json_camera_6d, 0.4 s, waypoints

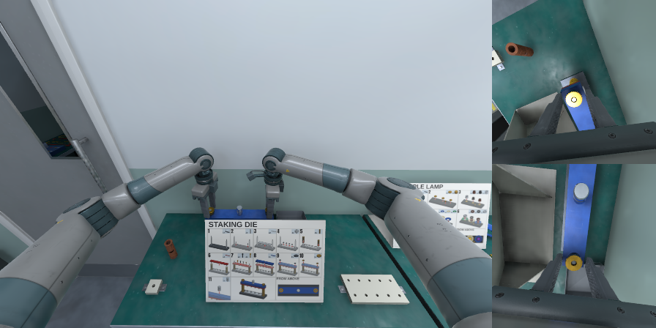R 100 201 740, 0 83 56, 6 -56 83, 50. L -157 201 743, 0 84 55, 27 -53 81, 50. Base. Camera 1553, 0 -84 -55
{"right": {"position": [0.100, 0.201, 0.740], "rotation": [-0.998, -0.032, 0.052, 0.061, -0.555, 0.830], "gripper": 0.050}, "left": {"position": [-0.157, 0.201, 0.743], "rotation": [-0.962, -0.146, 0.229, 0.272, -0.527, 0.805], "gripper": 0.050}, "base": [0.000, 0.000, 0.000]}

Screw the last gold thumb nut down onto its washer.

{"right": {"position": [0.100, 0.202, 0.739], "rotation": [-0.998, -0.032, 0.052, 0.061, -0.555, 0.830], "gripper": 0.045}, "left": {"position": [-0.157, 0.201, 0.743], "rotation": [-0.962, -0.146, 0.229, 0.271, -0.527, 0.805], "gripper": 0.050}, "base": [0.000, 0.000, 0.000]}
